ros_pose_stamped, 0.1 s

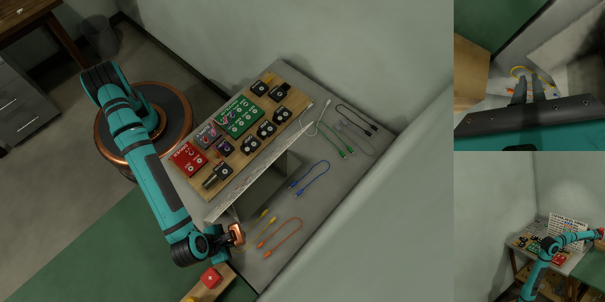R 921 58 22, 11 54 -83, -97 26 4, 12. Camera 1059 23 1019, -39 18 -90, 55 84 -7
pose: {position: {x: 0.9214, y: 0.0580, z: 0.0221}, orientation: {x: -0.578, y: 0.763, z: 0.192, w: 0.215}}
gripper: {position: 0.0122}

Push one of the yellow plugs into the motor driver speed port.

pose: {position: {x: 0.9242, y: 0.0648, z: 0.0218}, orientation: {x: -0.591, y: 0.757, z: 0.187, w: 0.209}}
